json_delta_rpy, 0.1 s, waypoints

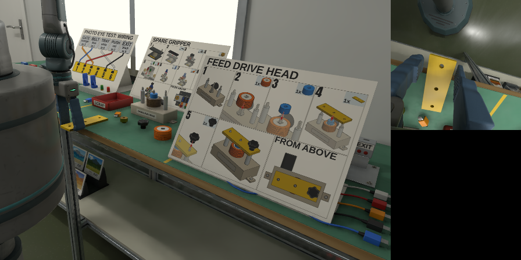R 333 210 8, 1 0 -100, 0 100 0, 65. Base. Camera -149 -643 364, 77 53 -37, 59 -81 6

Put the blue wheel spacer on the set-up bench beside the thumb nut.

{"arm": {"position": {"x": -0.5, "y": 0.0, "z": 18.8}, "rotation": {"roll": 0.2, "pitch": 0.1, "yaw": 0.4}, "grip": 0.71}, "base": {"forward": 0.0, "left": -0.1, "turn_left": 0.0}}
